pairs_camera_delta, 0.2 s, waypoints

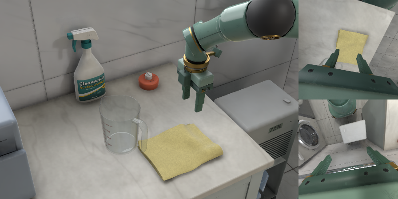R 504 -391 1433, -1 78 63, -87 30 -39, 110. L 124 5 1241, -2 78 63, 49 56 -67, 54. Camera 1750, 1 -78 -63

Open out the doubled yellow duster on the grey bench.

R: position x=+0 y=+0 z=+0 | L: position x=-3 y=+34 z=-4 rotation rx=+0.0 ry=+0.0 rz=-0.1
